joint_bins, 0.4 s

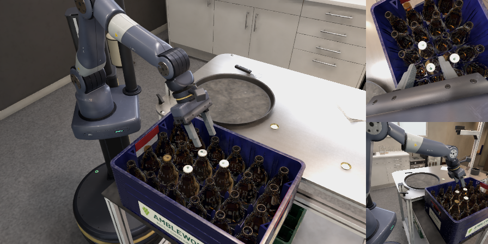R joints -39 32 71 0 48 0, 530 373 1113, 39 30 -87, 62 -78 1, 54. Torso joints 530. Camera 1130 236 1683, -76 10 -64, 16 99 -3

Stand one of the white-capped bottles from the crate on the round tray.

128 132 135 128 117 128 126 128
